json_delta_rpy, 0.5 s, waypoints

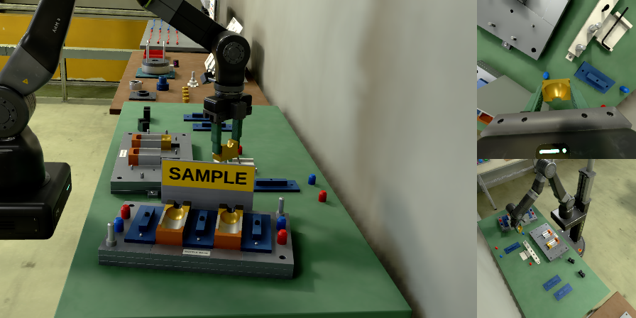R 555 -24 991, 1 0 -100, 80 60 0, 50. Base. Camera 423 -1146 1412, 13 92 -37, 99 -12 6

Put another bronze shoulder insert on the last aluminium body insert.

{"arm": {"position": {"x": -105.2, "y": 101.8, "z": -19.9}, "rotation": {"roll": 0.2, "pitch": 0.3, "yaw": 40.3}, "grip": 0.36}, "base": {"forward": -0.1, "left": 0.0, "turn_left": 0.0}}
